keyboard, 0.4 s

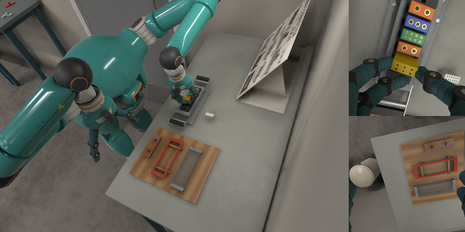R -251 533 356, 0 100 0, 59 0 81, 126, tips 0 -75 146, 12 74 147, -12 74 147. L -61 718 627, 12 99 10, 97 -9 -21, 16, tips 0 18 145, 12 -24 147, -12 -6 143. Base. Camera 793, -12 79 60, 99 15 0

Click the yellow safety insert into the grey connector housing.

L> f6 x14
